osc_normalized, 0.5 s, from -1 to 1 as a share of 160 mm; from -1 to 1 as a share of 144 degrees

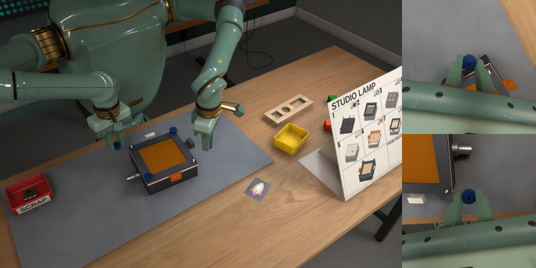R 393 -204 113, 0 0 -100, 5 -100 0, 23. L 561 9 106, 0 -1 -100, 51 -86 1, 22. Base. Camera 1107 -466 828, -56 46 -69, 64 77 -1

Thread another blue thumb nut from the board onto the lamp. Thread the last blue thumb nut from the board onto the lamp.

[0.003, 0.243, 0.049, -0.001, 0.000, 0.209, 1.00, 0.016, -0.317, 0.086, 0.002, 0.005, 0.320, 1.00, 0.000, 0.000, 0.000]
